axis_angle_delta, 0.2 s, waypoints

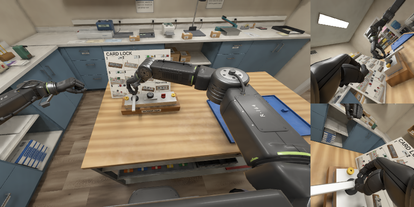R 600 79 135, -2 4 -100, 64 77 2, 15, tips 13 25 104, 20 51 105, 5 54 105, -8 36 47, -18 35 43. L 597 321 170, 29 -62 -73, -24 69 -68, 0, tips 29 -54 85, 17 -35 54, 4 -34 54, -8 -32 49, -19 -32 46. Base. Head -5 48. Camera 133 -5 550, 66 -6 -75, -9 -100 0

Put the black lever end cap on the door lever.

right position: 0.0 0.0 -0.1; gripper: 0.0; thumb: 0.0 1.0 -0.3; index: -0.1 -0.4 -0.1; middle: 0.0 -0.6 -0.2; ring: 0.0 0.0 0.0; little: 0.0 0.0 0.0
left position: 0.0 0.0 0.0; rotation: 1.00 -0.07 0.01 0.1; thumb: 0.0 -0.1 0.0; index: 0.0 0.0 0.0; middle: 0.0 0.0 0.0; ring: 0.0 0.0 0.1; little: 0.0 0.1 0.0
base: 0.0 0.0 0.0
